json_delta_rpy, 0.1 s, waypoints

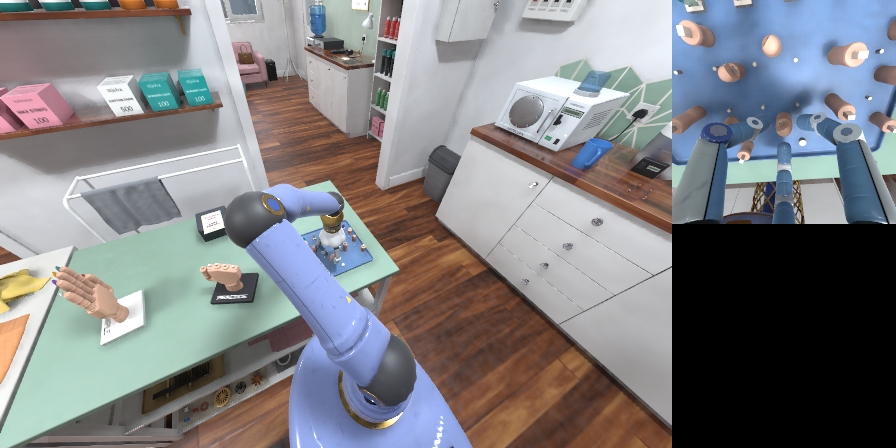R 472 -88 41, 0 0 -100, -58 -82 0, 34, tips 0 -25 147, 22 13 147, -21 13 147. Base. Camera 13 116 732, 62 -30 -72, -43 -90 0

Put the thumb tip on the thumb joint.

{"arm": {"position": {"x": -0.8, "y": 0.5, "z": -12.2}, "rotation": {"roll": -0.4, "pitch": -0.2, "yaw": 0.3}, "thumb": {"thumb_x": 0.0, "thumb_y": -0.1, "thumb_z": 0.0}, "index": {"index_x": -0.3, "index_y": -0.2, "index_z": 0.0}, "middle": {"middle_x": 0.0, "middle_y": 0.1, "middle_z": -0.1}}}
